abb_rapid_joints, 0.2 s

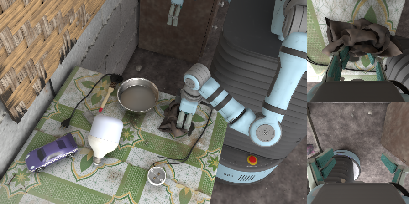R joints 31 0 74 0 -106 0, 454 -212 -11, 0 0 -100, 0 -100 0, 120. L joints -6 41 122 44 -108 22, 267 333 19, 0 -1 -100, 0 -100 1, 55. Torso joints 169. Camera 245 949 949, 13 -56 -82, -95 -32 7
T_ROB_R: MoveAbsJ [31.5,0.0,74.1,0.0,-105.5,0.0], vmax, fine, tool0;
T_ROB_R: g_MoveTo 120.0;
T_ROB_L: MoveAbsJ [-6.2,41.1,122.2,44.2,-107.8,21.8], vmax, fine, tool0;
T_ROB_L: g_MoveTo 55.3;
Set_torso [169.0];

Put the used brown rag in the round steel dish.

T_ROB_R: MoveAbsJ [31.6,0.0,73.7,-0.1,-105.4,0.0], vmax, fine, tool0;
T_ROB_L: MoveAbsJ [-3.9,35.5,121.7,39.1,-111.2,19.2], vmax, fine, tool0;
T_ROB_L: g_MoveTo 54.3;
